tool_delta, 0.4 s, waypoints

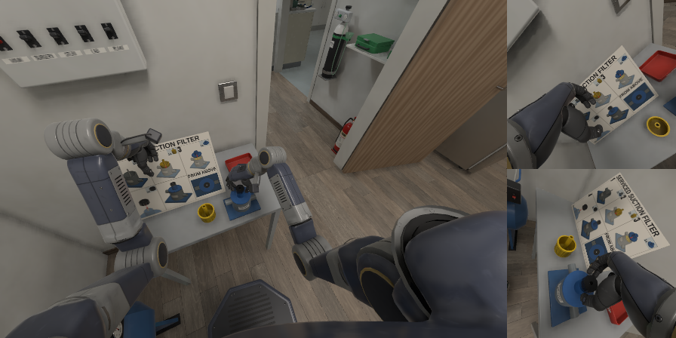R -55 605 384, 1 100 0, -96 1 29, 41, tips 15 18 125, 24 75 125, 6 74 125, -10 41 64, -21 39 59. L -314 415 348, 0 100 0, 25 0 -97, 44, tips 15 -17 124, 24 -76 125, 7 -76 125, -10 -40 66, -21 -39 60. Base. Camera 750, 0 78 63, 100 0 0

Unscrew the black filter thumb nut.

R501500500500501595500t500500500i500500500m500500500r500499501l500500500 L500500500500500500501t500500500i500500500m500500500r500500500l500500500 B500500500
